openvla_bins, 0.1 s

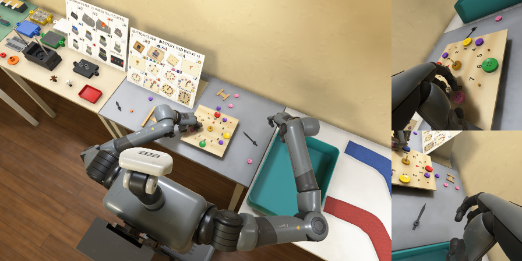R 363 -3 1261, 4 45 89, -42 -80 43, 18, tips 17 22 108, 26 70 109, 6 44 75, -13 41 67. L -27 -5 1380, 4 44 90, -93 34 -13, 18, tips 17 -22 108, 26 -70 109, 6 -43 74, -13 -40 66. Base. Camera 1283, -4 -45 -89

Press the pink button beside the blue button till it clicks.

128 128 128 128 128 128 49 128 128 128 128 128 128 128 128 128 128 128 128 125 129 129 128 128 128 49 128 128 128 128 128 128 128 128 128 128 128 128 128 128 128
